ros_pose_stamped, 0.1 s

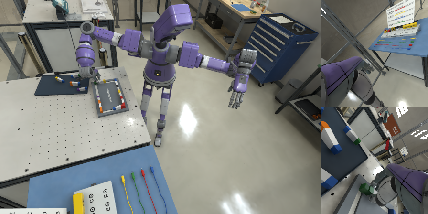R 137 -448 39, -19 31 -93, -90 -44 3, 10, tips 15 34 124, 24 58 125, 6 60 125, -10 42 57. L 377 442 351, 0 0 -100, -100 0 0, 96, tips 15 12 123, 21 -106 124, 4 -106 125, -13 -107 122. Base. Camera 1088 114 978, -66 -3 -75, -17 98 11
right_pose: {position: {x: 0.1374, y: -0.4476, z: 0.0389}, orientation: {x: -0.834, y: 0.521, z: 0.164, w: 0.083}}
right_gripper: {position: 0.0103}
right_thumb: {thumb_x: 0.0153, thumb_y: 0.0339, thumb_z: 0.1242}
right_index: {index_x: 0.0240, index_y: 0.0583, index_z: 0.1253}
right_middle: {middle_x: 0.0060, middle_y: 0.0602, middle_z: 0.1249}
right_ring: {ring_x: -0.0100, ring_y: 0.0418, ring_z: 0.0574}
left_pose: {position: {x: 0.3772, y: 0.4422, z: 0.3511}, orientation: {x: -0.707, y: 0.707, z: 0.000, w: 0.000}}
left_gripper: {position: 0.0960}
left_thumb: {thumb_x: 0.0150, thumb_y: 0.0120, thumb_z: 0.1231}
left_index: {index_x: 0.0211, index_y: -0.1057, index_z: 0.1242}
left_middle: {middle_x: 0.0040, middle_y: -0.1062, middle_z: 0.1253}
left_ring: {ring_x: -0.0126, ring_y: -0.1069, ring_z: 0.1215}
base: {forward: 0.0000, left: 0.0000, turn_left: 0.000}

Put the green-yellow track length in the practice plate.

right_pose: {position: {x: 0.1381, y: -0.4487, z: 0.0355}, orientation: {x: -0.834, y: 0.521, z: 0.164, w: 0.082}}
right_gripper: {position: 0.0000}
right_thumb: {thumb_x: 0.0156, thumb_y: 0.0412, thumb_z: 0.1221}
right_index: {index_x: 0.0226, index_y: 0.0544, index_z: 0.1239}
right_middle: {middle_x: 0.0066, middle_y: 0.0573, middle_z: 0.1240}
right_ring: {ring_x: -0.0100, ring_y: 0.0419, ring_z: 0.0573}
base: {forward: 0.0001, left: 0.0001, turn_left: 0.000}
